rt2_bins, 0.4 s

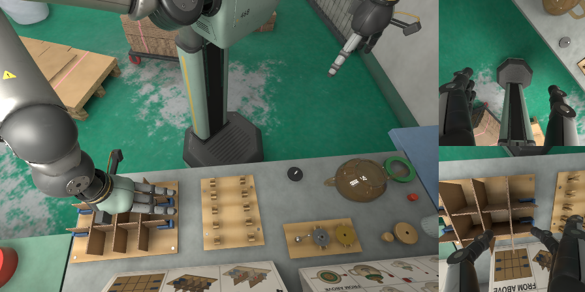R 277 -590 138, 5 7 -100, 64 77 9, 65, tips 0 -42 146, 23 96 135, 0 41 147, -23 99 132. L 405 67 270, 0 0 -100, 0 -100 0, 126, tips 0 76 145, 23 -74 147, 0 -74 147, -23 -74 147. Base. Camera 520 -529 673, -35 34 -87, 70 71 -1

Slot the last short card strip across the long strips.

0 123 122 150 128 128 128 49 128 117 128 128 128 128 128 139 128 128 128 128 128 128 128 128 128 128 0 128 128 128 128 128 128 128 128 128 128 128 128 128 128 128
